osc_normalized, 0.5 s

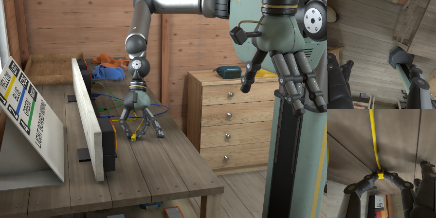R 486 -132 18, 24 44 -86, -87 49 0, 8, tips 0 -15 144, 23 90 138, 0 10 146, -23 85 141. L 435 469 325, 0 0 -100, 0 -100 0, 126, tips 0 76 145, 23 -101 130, 0 -74 147, -23 -101 130. Base. Camera 889 1013 541, -38 -86 -34, -92 40 1

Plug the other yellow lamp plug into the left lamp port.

[0.008, 0.047, 0.081, 0.007, 0.001, -0.013, 1.00, 0.000, 0.031, -0.018, 0.000, -0.025, 0.013, 0.000, -0.043, -0.037, 0.000, -0.022, 0.014, 0.000, -0.002, 0.001, 0.000, 0.000, 0.000, -1.00, 0.000, 0.000, 0.000, 0.000, 0.000, 0.000, 0.000, 0.000, 0.000, 0.000, 0.000, 0.000, 0.000, 0.000, 0.000]
